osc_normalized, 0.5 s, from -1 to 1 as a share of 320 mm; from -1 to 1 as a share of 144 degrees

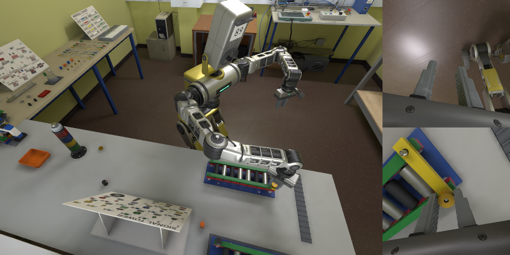R 562 -134 870, 0 0 -100, 99 13 0, 24. L 320 300 927, 0 0 -100, -41 -91 0, 30. Base. Camera 587 -632 1665, -51 43 -74, 67 74 -4

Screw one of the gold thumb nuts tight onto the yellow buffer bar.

[0.001, 0.000, -0.001, 0.002, -0.001, -0.447, 1.00, 0.000, 0.000, 0.000, 0.000, 0.000, 0.000, 0.46, 0.000, 0.000, 0.000]
